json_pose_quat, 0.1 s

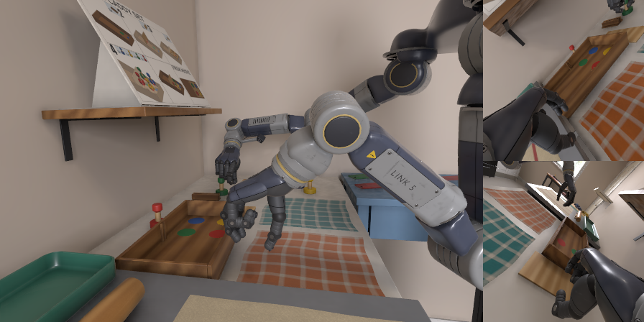R 594 -207 873, 0 21 -98, -4 98 21, 20, tips 16 22 106, 17 72 107, 6 43 74, -10 40 66, -22 39 59. L 442 233 905, 10 -4 -99, -95 30 -10, 41, tips 15 -19 124, 23 -75 125, 6 -75 125, -10 -40 66, -22 -39 60. Base. Camera 359 670 1114, 22 -96 -17, -98 -22 -3
{"right": {"position": [0.594, -0.207, 0.873], "rotation": [0.000, 0.020, -0.994, -0.105], "gripper": 0.020, "thumb": [0.016, 0.022, 0.106], "index": [0.017, 0.072, 0.107], "middle": [0.006, 0.043, 0.074], "ring": [-0.010, 0.040, 0.066], "little": [-0.022, 0.039, 0.059]}, "left": {"position": [0.442, 0.233, 0.905], "rotation": [0.029, -0.589, 0.806, -0.043], "gripper": 0.041, "thumb": [0.015, -0.019, 0.124], "index": [0.023, -0.075, 0.125], "middle": [0.006, -0.075, 0.125], "ring": [-0.010, -0.040, 0.066], "little": [-0.022, -0.039, 0.060]}, "base": [0.000, 0.000, 0.000]}

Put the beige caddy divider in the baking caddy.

{"right": {"gripper": 0.013, "thumb": [0.017, 0.029, 0.104], "index": [0.018, 0.063, 0.104], "middle": [0.006, 0.043, 0.072], "ring": [-0.010, 0.040, 0.064], "little": [-0.021, 0.040, 0.058]}, "left": {"thumb": [0.015, -0.018, 0.124], "ring": [-0.010, -0.040, 0.065], "little": [-0.021, -0.039, 0.060]}}
